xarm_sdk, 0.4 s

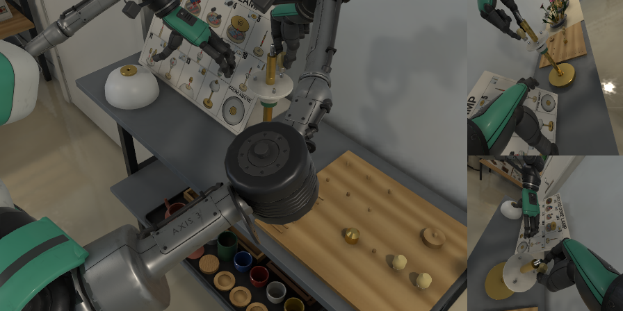R 641 -120 261, 0 -1 -100, 49 87 -1, 8, tips 15 30 124, 15 62 126, 6 45 62, -10 42 56, -22 42 51. L 608 92 152, -3 2 -100, -39 92 3, 96, tips 15 36 106, 21 -130 107, 4 -130 108, -12 -130 105, -30 -123 86. Base. Camera -13 -540 770, 55 45 -71, 64 -77 1
right.set_servo_cartesian([641.3, -119.7, 261.2, -179.7, 0.5, 150.5])
right.set_gripper_position(69)
right.move_thumb(15.4, 30.4, 124.2)
right.move_index(15.3, 61.7, 125.6)
right.move_middle(6.4, 44.8, 62.3)
right.move_ring(-10.4, 42.1, 56.3)
right.move_little(-22.0, 42.0, 51.2)
left.set_servo_cartesian([608.1, 92.3, 151.9, 178.3, -1.4, -156.8])
left.set_gripper_position(850)
left.move_thumb(15.3, 36.5, 106.2)
left.move_index(21.0, -129.6, 106.7)
left.move_middle(3.9, -130.5, 108.3)
left.move_ring(-12.1, -130.4, 104.7)
left.move_little(-30.0, -122.7, 86.3)
base.move(0.0, 0.0, 0.0)

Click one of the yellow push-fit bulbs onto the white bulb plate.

right.set_servo_cartesian([641.5, -120.1, 250.6, -179.7, 0.5, 150.5])
right.set_gripper_position(0)
right.move_thumb(16.8, 44.4, 119.5)
right.move_index(17.6, 47.5, 121.1)
right.move_middle(6.3, 44.3, 62.9)
right.move_ring(-10.6, 42.3, 56.2)
right.move_little(-21.6, 42.0, 51.0)
left.move_thumb(15.3, 36.3, 106.1)
left.move_index(21.4, -130.3, 106.6)
left.move_middle(3.8, -130.7, 107.7)
left.move_ring(-12.5, -131.1, 104.7)
left.move_little(-30.9, -124.3, 83.7)
